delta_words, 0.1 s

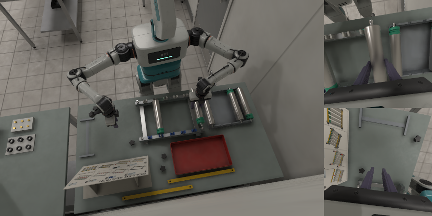R -295 1108 431, 0 100 1, -16 -1 99, 30. L 221 1151 568, 0 100 0, 99 0 16, 49. Base. Camera 2127, -1 90 43, 100 1 0

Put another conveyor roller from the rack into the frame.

R right 0 tipaway 0 L left 59 down 1 near 12 tipaway 0 close 10 B500500500
